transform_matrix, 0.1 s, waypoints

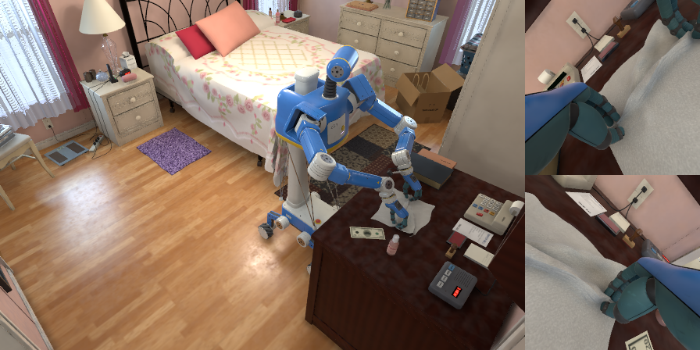R 642 -180 844, 0 0 -100, 100 -1 0, 10, tips 16 36 123, 21 60 124, 4 63 124. L 597 24 843, 0 0 -100, -100 0 0, 11, tips 16 -36 122, 21 -61 124, 4 -63 124. Base. Camera 1011 -1387 2121, -55 51 -66, 69 72 -2
right matrix: 0.008 1.000 0.005 0.642 1.000 -0.008 0.003 -0.180 0.003 0.005 -1.000 0.844; gripper: 0.010; thumb: 0.016 0.036 0.123; index: 0.021 0.060 0.124; middle: 0.004 0.063 0.124
left matrix: -0.005 -1.000 0.004 0.597 -1.000 0.005 -0.002 0.024 0.002 -0.004 -1.000 0.843; gripper: 0.011; thumb: 0.016 -0.036 0.122; index: 0.021 -0.061 0.124; middle: 0.004 -0.063 0.124
base: 0.000 0.000 0.000

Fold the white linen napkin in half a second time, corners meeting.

right matrix: 0.010 1.000 0.005 0.642 1.000 -0.010 0.003 -0.180 0.003 0.005 -1.000 0.842; gripper: 0.005; thumb: 0.016 0.039 0.122; index: 0.021 0.057 0.123; middle: 0.004 0.061 0.124
left matrix: -0.010 -1.000 0.003 0.597 -1.000 0.010 -0.007 0.025 0.007 -0.003 -1.000 0.842; gripper: 0.007; thumb: 0.016 -0.038 0.122; index: 0.021 -0.059 0.124; middle: 0.004 -0.061 0.124
